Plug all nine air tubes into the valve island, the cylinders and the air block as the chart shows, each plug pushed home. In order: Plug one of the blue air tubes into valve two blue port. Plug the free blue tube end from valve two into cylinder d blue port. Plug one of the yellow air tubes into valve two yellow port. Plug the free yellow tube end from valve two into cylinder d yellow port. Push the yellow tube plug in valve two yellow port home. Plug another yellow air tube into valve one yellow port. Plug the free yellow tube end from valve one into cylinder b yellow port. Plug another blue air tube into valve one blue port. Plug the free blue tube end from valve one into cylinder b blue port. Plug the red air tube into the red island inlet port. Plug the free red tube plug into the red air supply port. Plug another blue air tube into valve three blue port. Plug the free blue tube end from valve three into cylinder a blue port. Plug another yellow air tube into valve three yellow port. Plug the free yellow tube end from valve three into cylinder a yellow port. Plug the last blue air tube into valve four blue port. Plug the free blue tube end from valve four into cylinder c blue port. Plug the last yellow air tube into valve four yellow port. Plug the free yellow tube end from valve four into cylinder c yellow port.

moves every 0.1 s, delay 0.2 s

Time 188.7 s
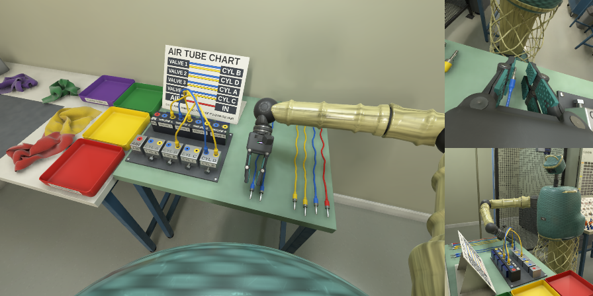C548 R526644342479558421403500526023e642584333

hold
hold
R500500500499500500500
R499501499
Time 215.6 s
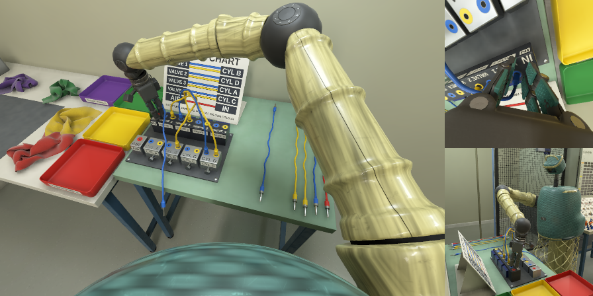C548 R436630411514599510442500582023e534541359

R487471479498497503500
R490477471497493504500
R493482467497489503500
R497484467497486503500
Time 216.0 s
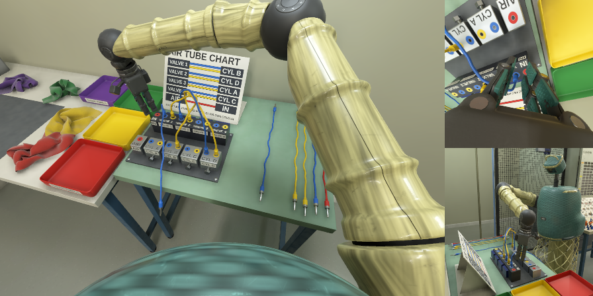C548 R430618404510599508440500580023e534536358

R500486468496485503500
R499489468496485503500
R498492468496485502500
R497495466495485502500
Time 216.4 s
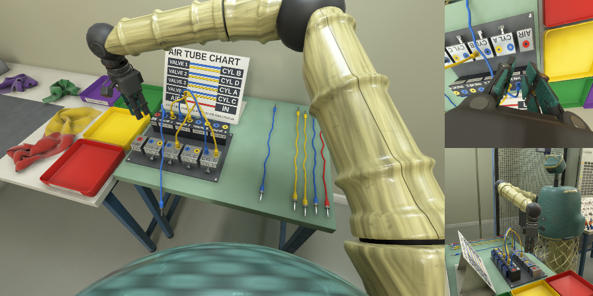C548 R429612390504600505424499565023e540531357

R498498465495486503500
R502504465494487503500
R505511465493488503500
R507519467493490503500
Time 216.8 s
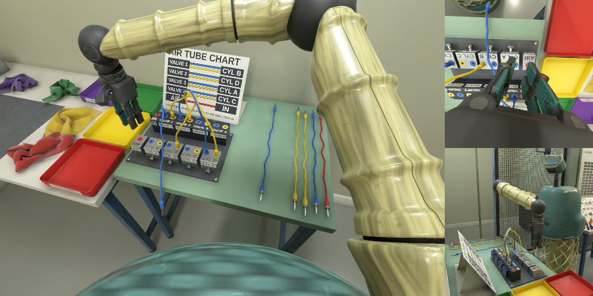C548 R428610375499600500412500547023e545531358

R510523470493491503500
R513525473493492502500
R513526475493493502500
R513528476493494502500
